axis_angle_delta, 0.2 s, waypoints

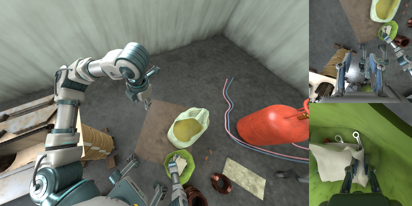R 454 -133 28, 11 -8 -99, -18 98 -10, 16. L 511 220 829, 0 0 -100, 1 -100 0, 48. Base. Camera 392 44 1226, 34 30 -89, 66 -75 0

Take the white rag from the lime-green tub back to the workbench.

right position: 0.0 -0.5 0.0; rotation: -0.07 0.96 0.27 0.1; gripper: 0.8
left position: 0.0 0.0 0.0
base: 0.0 0.0 0.0
